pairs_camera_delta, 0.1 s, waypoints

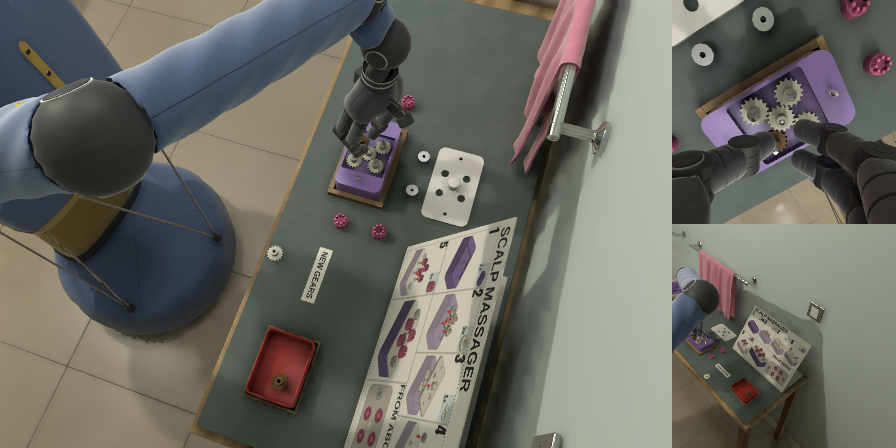R 57 -166 1152, -7 40 92, -79 54 -29, 15, tips 0 -19 177, 15 18 178, -15 18 178. Camera 1114, -5 -37 -93

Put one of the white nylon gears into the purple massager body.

position x=-3 y=-8 z=-3 rotation rx=+2.8 ry=+3.7 rz=+9.7 thumb thumb_x=+0 thumb_y=+0 thumb_z=+0 index index_x=+0 index_y=+0 index_z=+0 middle middle_x=+0 middle_y=+0 middle_z=+0
